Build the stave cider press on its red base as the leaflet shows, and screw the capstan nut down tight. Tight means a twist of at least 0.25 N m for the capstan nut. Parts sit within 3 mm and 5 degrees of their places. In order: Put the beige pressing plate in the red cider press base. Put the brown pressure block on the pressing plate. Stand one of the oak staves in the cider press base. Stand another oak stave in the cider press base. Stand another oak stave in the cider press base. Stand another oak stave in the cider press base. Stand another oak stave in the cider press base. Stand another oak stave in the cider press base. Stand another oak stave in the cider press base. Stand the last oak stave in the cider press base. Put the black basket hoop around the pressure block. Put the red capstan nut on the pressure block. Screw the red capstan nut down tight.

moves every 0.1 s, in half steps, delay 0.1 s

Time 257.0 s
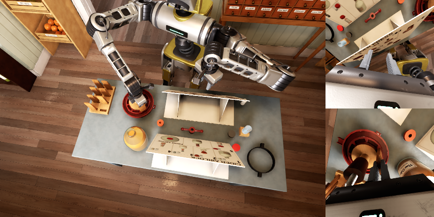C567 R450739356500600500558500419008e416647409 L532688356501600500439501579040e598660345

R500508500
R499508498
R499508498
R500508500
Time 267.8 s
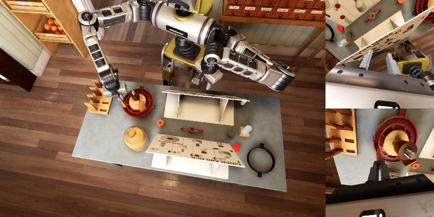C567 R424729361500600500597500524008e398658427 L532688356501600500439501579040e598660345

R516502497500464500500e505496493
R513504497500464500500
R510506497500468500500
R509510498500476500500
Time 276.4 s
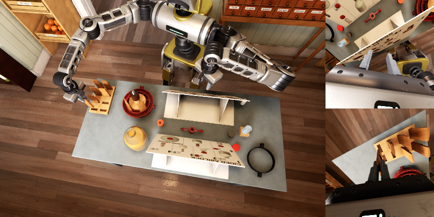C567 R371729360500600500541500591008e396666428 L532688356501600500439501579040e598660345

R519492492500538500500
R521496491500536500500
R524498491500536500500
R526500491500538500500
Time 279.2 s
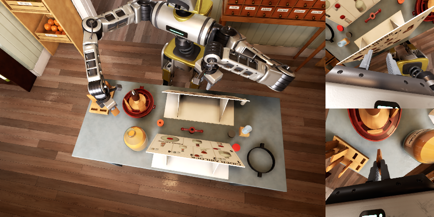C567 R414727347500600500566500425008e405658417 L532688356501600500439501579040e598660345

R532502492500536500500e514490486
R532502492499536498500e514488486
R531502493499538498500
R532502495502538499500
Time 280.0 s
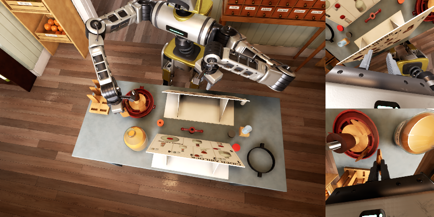C567 R428728343500600500516500401008e411655411 L532688356501600500439501579040e598660345

R530504502500536500500
R527508514500530500500
R525512524500522500500
R514508517
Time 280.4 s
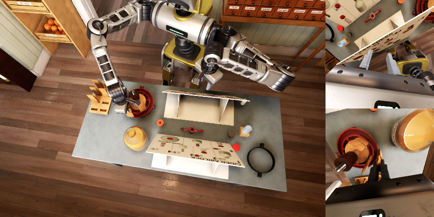C567 R435729344500600500489500401008e413654410 L532688356501600500439501579040e598660345

R505502506
R501500502502500499500
R500500500
R500500500500500500500
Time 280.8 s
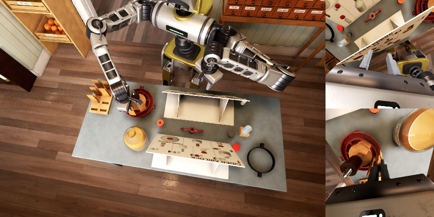C567 R437730346500600500484500401008e412653410 L532688356501600500439501579040e598660345

R501502502
R502508519
R506516536
R505514535
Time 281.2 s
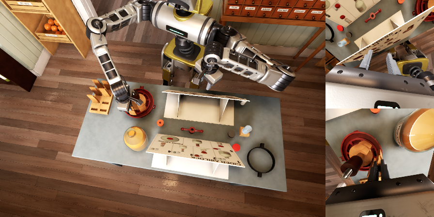C567 R437731348500600500484500401008e411653411 L532688356501600500439501579040e598660345

R503510523
R502504512
hold
hold
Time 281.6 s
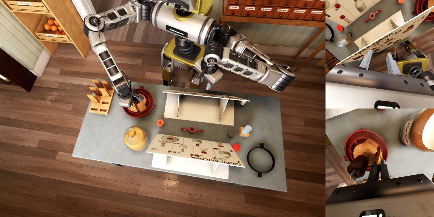C567 R438734353500600500484500401008e409653414 L532688356501600500439501579040e598660345

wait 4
R501502502
R501506502
R503508500
R503508500
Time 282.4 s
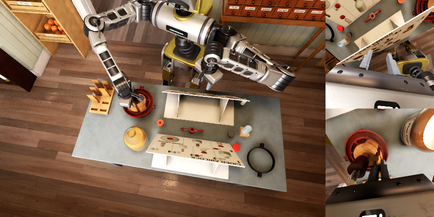C567 R438734354500600500484500401008e409653414 L532688356501600500439501579040e598660345

R503506500
R503506500
R500508500
R500508500
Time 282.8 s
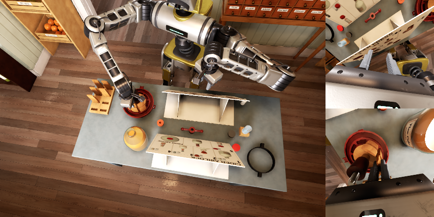C567 R439736354500600500484500401008e409654413 L532688356501600500439501579040e598660345

R500506500
R500506500
R500506500500502500500
R500506500
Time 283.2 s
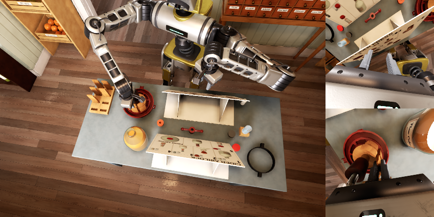C567 R439738353500600500484500401008e409654413 L532688356501600500439501579040e598660345

R500508500
R500508500
R501508502
R500508503
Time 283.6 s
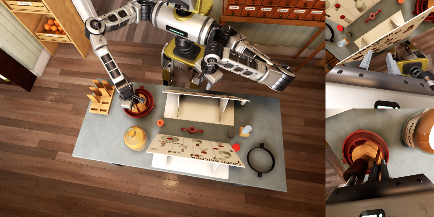C567 R439739353500600500483500401008e409655413 L532688356501600500439501579040e598660345

R500508503
R498508501
R501508502
R501508502
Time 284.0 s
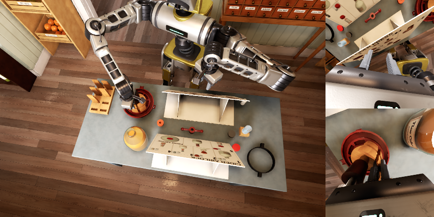C567 R439741354500600500483500401008e409656413 L532688356501600500439501579040e598660345

R500500500
hold
hold
hold
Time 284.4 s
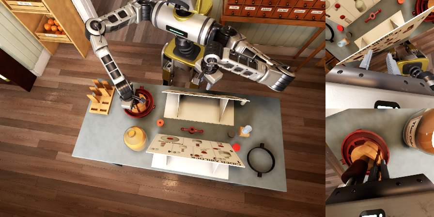C567 R439741354500600500483500401008e409656412 L532688356501600500439501579040e598660345

hold
hold
R500500500500500500516
R501500502
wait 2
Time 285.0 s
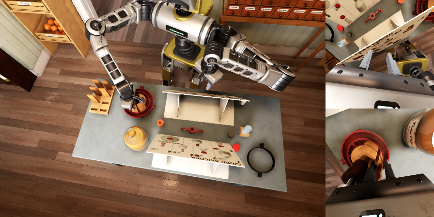C567 R439741354500600500483500401024e409656413 L532688356501600500439501579040e598660345

R500498500
R500484500
R498468501
R488454504
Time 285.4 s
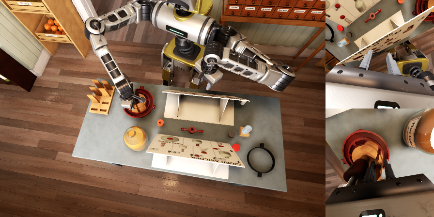C567 R439738354500600500483500401024e409655413 L532688356501600500439501579040e598660345

R472450510500500500503
R445460518
R426474526501498502500
R416484532
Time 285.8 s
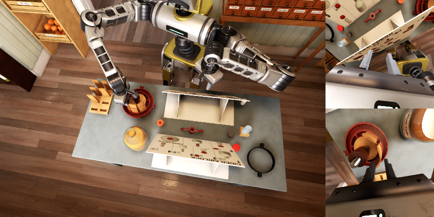C567 R430729357500600500483500401027e405651419 L532688356501600500439501579040e598660345

R414490534
R418500541
R419508550500500500503
R426512555
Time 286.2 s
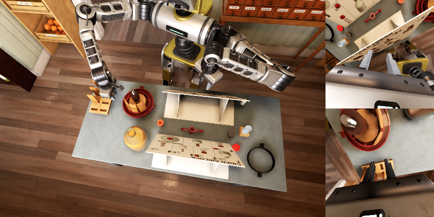C567 R412728366500600500484500401028e398651431 L532688356501600500439501579040e598660345

R430516557
R429518555
R429522552e478528559
R441534548
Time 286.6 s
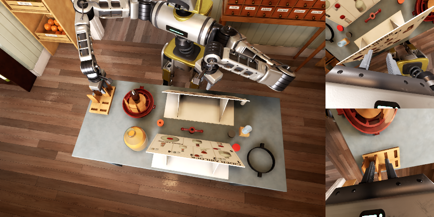C567 R396731378500600500484500401030e391655445 L532688356501600500439501579040e598660345

R456546538
R477552519
R494554505
R500542500e498524494
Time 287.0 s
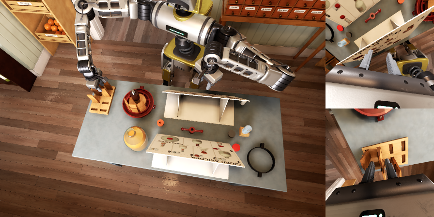C567 R389741385500600500484500401030e389661453 L532688356501600500439501579040e598660345

R502526499e497522497
R500512500e499510498
Re500502500
hold
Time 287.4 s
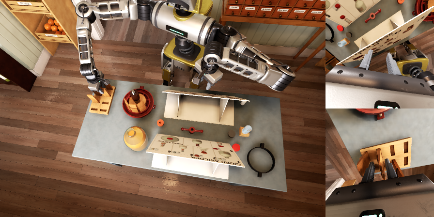C567 R389747385500600500484500401030e388665452 L532688356501600500439501579040e598660345

hold
R500498500500500500470
hold
R500500500
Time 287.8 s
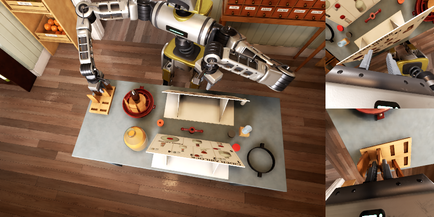C567 R389746385499600500484500401008e388665452 L532688356501600500439501579040e598660345

hold
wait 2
R500484500
R500464500
R500444497
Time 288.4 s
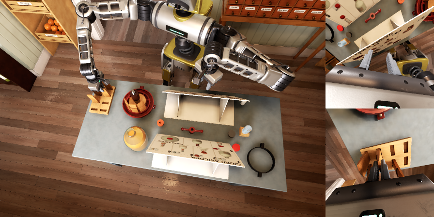C567 R389745385500600500484500401008e388664452 L532688356501600500439501579040e598660345

R503434497
R510430497500494500500
R519438495502486499500
R528460493502476499500
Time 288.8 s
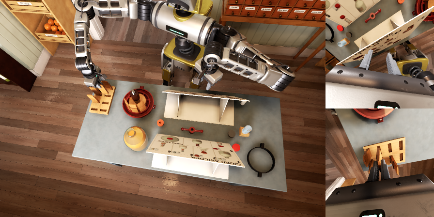C567 R390732384499600500486500401008e389660455 L532688356501600500439501579040e598660345

R536482491500466500500
R543494486500462500500
R543500486500462500500
R534502488500462500500
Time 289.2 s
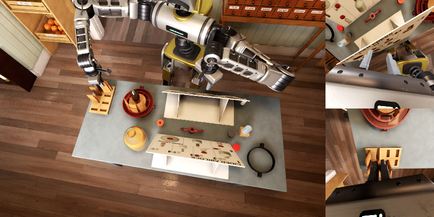C567 R397726382500600500509500400008e389658452 L532688356501600500439501579040e598660345

R522502490500462500500
R515502493500462500500
R513502494500464500500e502494490
R513502494500464500500
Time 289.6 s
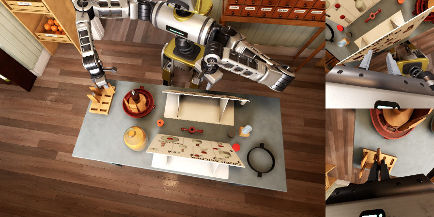C567 R403726380499600500537500407008e390658449 L532688356501600500439501579040e598660345

R514502491500462500500
R515502490499462498500
R515502490499462498500
R515502493500462500500
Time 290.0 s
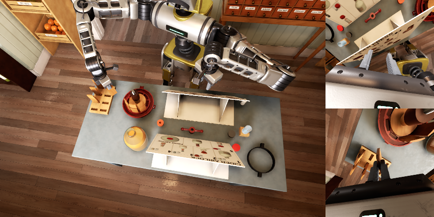C567 R406727378500600500562500422008e390658447 L532688356501600500439501579040e598660345

R515502493500462500500
R514504491500464500500
R514504491500464500500
R515504490500462500500
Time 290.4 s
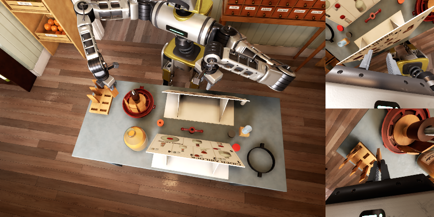C567 R409728376500600500582500443008e391658445 L532688356501600500439501579040e598660345

R516504492500462500500
R515504493500462500500
R518504493500464500500e504498489
R526508491500472500500e506496485
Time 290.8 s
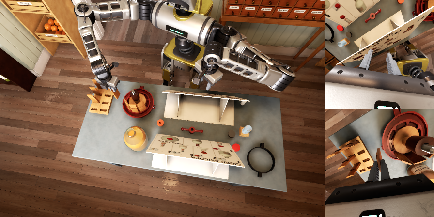C567 R413728374500600500595500469008e391659442 L532688356501600500439501579040e598660345

R538514490500480500500e510498474
R545518489
R545518492
R536514494
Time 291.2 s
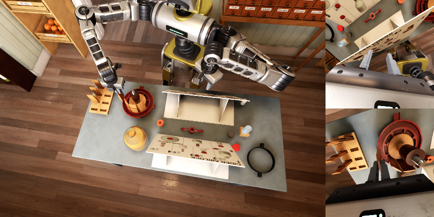C567 R420731372500600500599500484008e393659437 L532688356501600500439501579040e598660345

R525508495
R512504498
hold
hold
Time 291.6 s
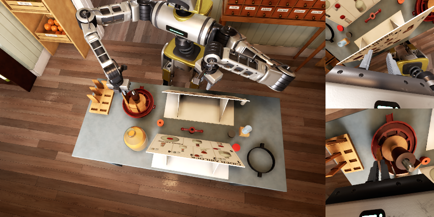C567 R426733371500600500599500484008e394659433 L532688356501600500439501579040e598660345

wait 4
R499502498
R500504497500498500500
R502506496
R500508497
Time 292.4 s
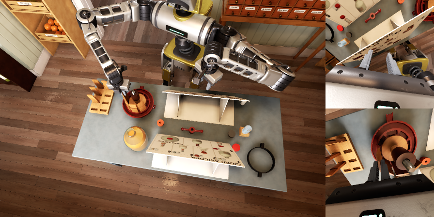C567 R426734371500600500599500484008e394660433 L532688356501600500439501579040e598660345

R502508499
R501508502
R501508502
R500508500
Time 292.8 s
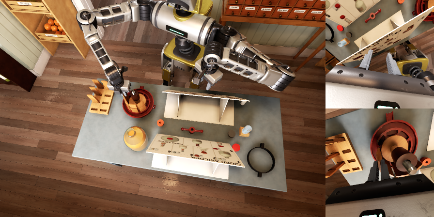C567 R426736371500600500599500485008e395661432 L532688356501600500439501579040e598660345

R500506500
R500506500
R500508500
R500508500
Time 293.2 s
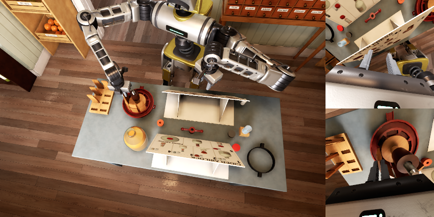C567 R426737371500600500599500485008e395661432 L532688356501600500439501579040e598660345

R501506502
R501506502
R500508500
R500510500
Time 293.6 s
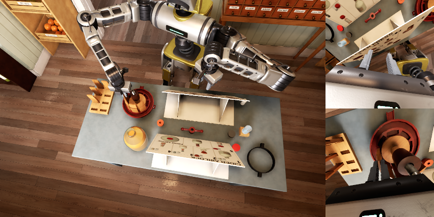C567 R426739371500600500599500485008e395662432 L532688356501600500439501579040e598660345

R500508500
R500508500
R500508500
R500508500
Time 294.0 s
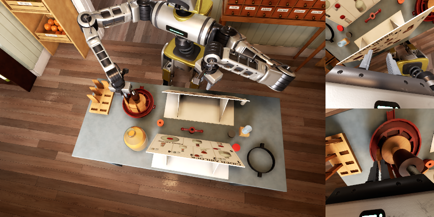C567 R426741371500600500599500485008e395663432 L532688356501600500439501579040e598660345

R500500500
hold
hold
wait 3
R500500500500500500516
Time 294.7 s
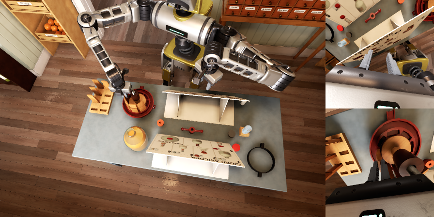C567 R426741371500600500599500485008e395663432 L532688356501600500439501579040e598660345

hold
hold
hold
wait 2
R500484500
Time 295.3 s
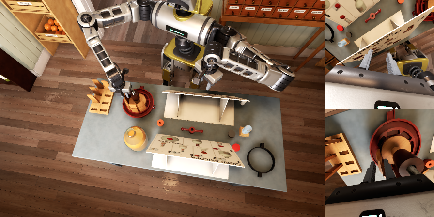C567 R426741371500600500599500485024e395663432 L532688356501600500439501579040e598660345

R499468498
R494456502500494500500
R489454506500488500500
R482468512500478500500
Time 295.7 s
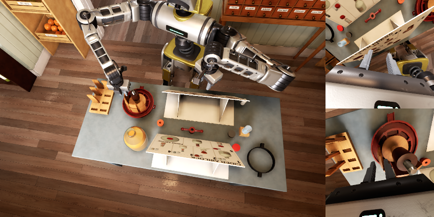C567 R425734371500600500599500488024e394661433 L532688356501600500439501579040e598660345

R475484517500468500503
R472492520501462502500
R471494518501462502500
R472492520500462500500
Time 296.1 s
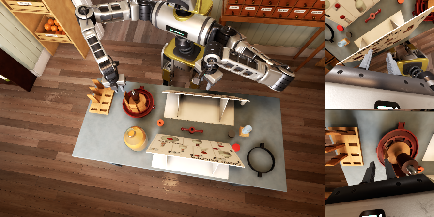C567 R420730375499600500599501512027e392660439 L532688356501600500439501579040e598660345

R472492520500462500500
R471494521500464500500
R471496521500464500500
R471498521500462500500e494498528
